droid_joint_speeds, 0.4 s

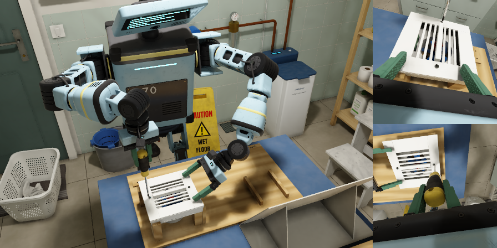R joints 116 22 -92 76 -78 96 42, 529 -121 293, 0 0 -100, 21 -98 0, 32. L joints 116 21 -144 83 -147 -34 58, 526 32 131, 6 -85 -53, -100 -7 0, 110. Torso joints 501. Base. Camera 1322 -148 988, -79 17 -59, 24 97 -3

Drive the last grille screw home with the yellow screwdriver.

[-0.04, 0.00, 0.06, -0.03, -0.05, 0.04, -1.99, 1.00, 0.01, 0.00, 0.00, 0.01, 0.00, 0.00, 0.00, 0.00, -0.001, 0.000, 0.000, 0.000]
